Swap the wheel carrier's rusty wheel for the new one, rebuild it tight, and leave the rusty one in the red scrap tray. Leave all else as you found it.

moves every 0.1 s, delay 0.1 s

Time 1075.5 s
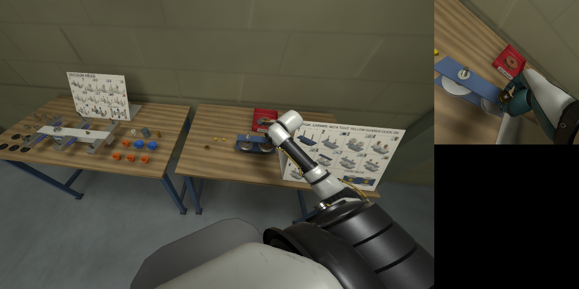C550 R564647384500600500513500599014t515526625i515566626m506543574r490540566l479540559e588614285 E478550

Rt503528490m500500497r500500497l501500498
Rt503529490i505470488m500500497r500500497l501501498
Rm500500497l501501498
Rm500500497r500500497l500500498
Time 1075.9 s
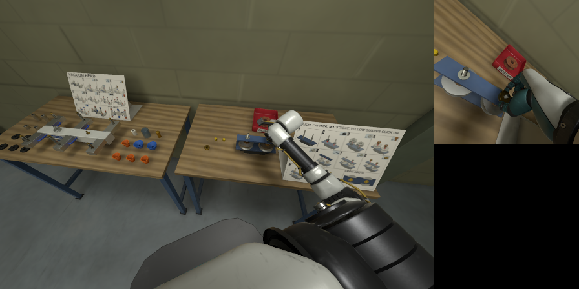C550 R564647384500600500513500599013t515527624i516565626m507544569r490540561l479540555e588614284 E478550

Rm500500497l500500498
Rm500500497r500501497l500500498
R498498499500504500500
R498498499500508500500m500500497r500501498l500501498
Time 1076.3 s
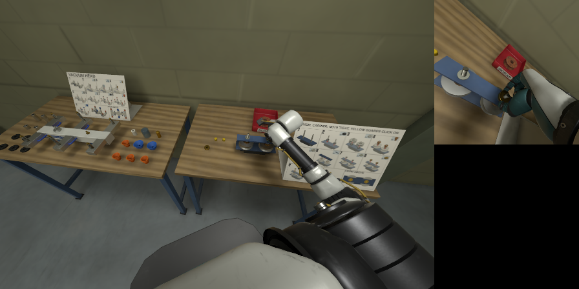C550 R564647384500600500514500599013t516527624i517565626m507544566r490541558l479540553e588614284 E478550

R498499499500510500500
R499499499500510500500
R499498499500510500500t505529490m500501499r500501499
R499498499500510500500
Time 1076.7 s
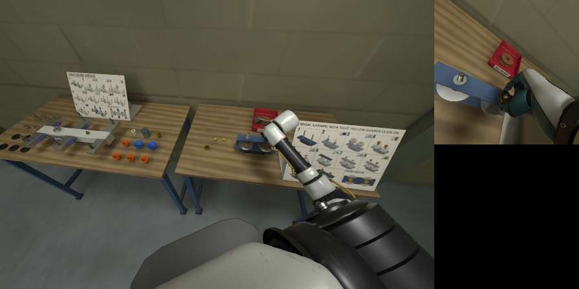C550 R564647384500600500528500596012t513527624i517565626m507544563r490541557l478541551e583617285 E478550

R499499499500510500500
R500498499500510500500t509529490r500501499
R500498499500510500500
R499499499500510500500
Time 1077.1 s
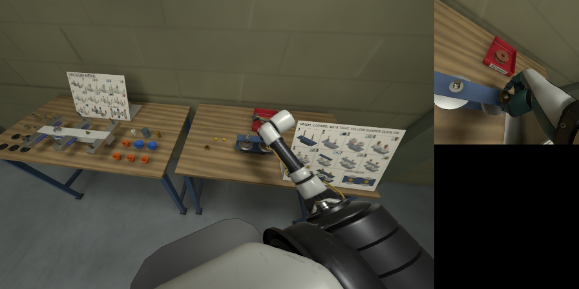C550 R564647384500600500539500592013t511527624i518564626m507545563r490542556l478541551e578620286 E478550

R499498499499510499500t512529489
R499498499499510500500
R499498499500508500500
R499498499500506500500t514529489
